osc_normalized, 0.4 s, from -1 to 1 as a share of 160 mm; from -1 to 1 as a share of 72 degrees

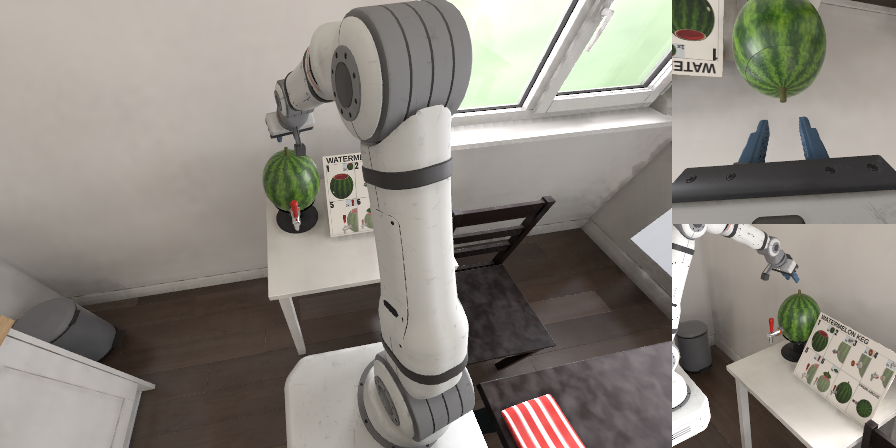R 703 152 404, 62 14 -77, -23 97 -1, 36. Base. Head -10 50. Camera 0 137 837, 63 -11 -77, -17 -98 0

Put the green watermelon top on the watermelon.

[-0.129, -0.034, 0.219, 0.000, 0.000, 0.000, 0.35, 0.000, 0.000, 0.000, 0.000, 0.000]
